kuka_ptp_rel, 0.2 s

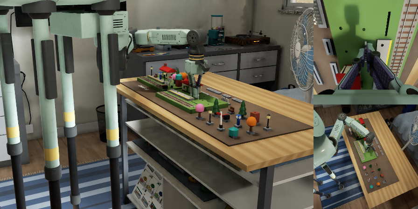R joints -44 94 83 127 82 94 24, 584 -126 47, 0 0 -100, -95 30 0, 3. Torso joints 618. Base. Camera -673 -1133 478, 68 67 -29, 70 -71 0

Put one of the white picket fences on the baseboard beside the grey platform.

PTP_REL {A1 0.01, A2 0.02, A3 -0.06, A4 0.00, A5 -0.04, A6 0.04, A7 -0.01}
GRIP(18.2)
